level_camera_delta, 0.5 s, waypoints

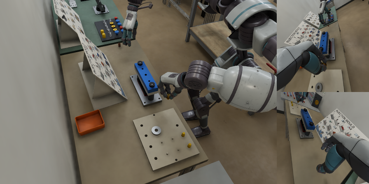R -47 745 1072, -1 100 0, -43 -1 -90, 67, tips 21 14 153, 33 102 155, 9 102 154. L 147 724 602, 0 100 -1, 71 -1 -71, 4, tips 21 -46 153, 33 -70 154, 8 -71 154. Base. Camera 885, 0 76 65, 100 0 0

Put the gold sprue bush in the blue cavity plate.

R500500500500500500501t500500500i500499500m500500500 L435469608501495501496t501492497i499505498m500504498 B500500500
